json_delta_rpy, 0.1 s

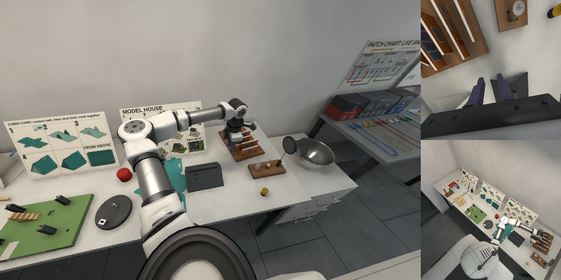R 697 -219 130, -1 0 -100, -100 1 1, 28. Base. Camera 250 -17 651, 70 -15 -70, -21 -98 0

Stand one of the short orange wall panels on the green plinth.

{"arm": {"position": {"x": 5.8, "y": -21.3, "z": 0.2}, "rotation": {"roll": 0.0, "pitch": 0.2, "yaw": 1.0}, "grip": 0.28}}
